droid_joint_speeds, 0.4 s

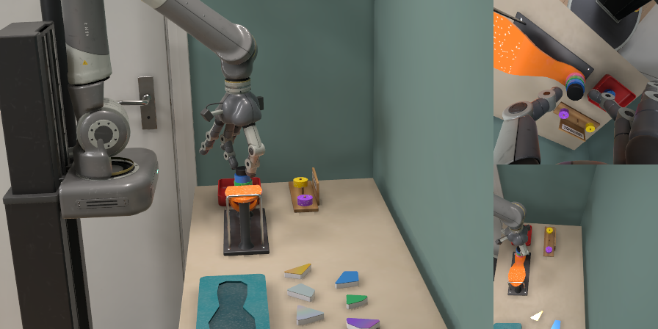R joints -9 -8 -10 137 -18 60 -138, 377 -6 139, 0 0 -100, -54 84 0, 48, tips 0 -37 176, 30 123 159, 0 35 178, -30 122 160. Torso joints 656. Camera 374 -1842 755, 1 95 -32, 100 -2 -4

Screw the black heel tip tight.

[-0.03, 0.03, -0.04, 0.00, 0.01, -0.03, -0.33, 0.68, 0.000, 0.000, 0.000, 0.000, 0.000, 0.000, 0.000, 0.000, 0.000, 0.000, 0.000, 0.000, 0.000]
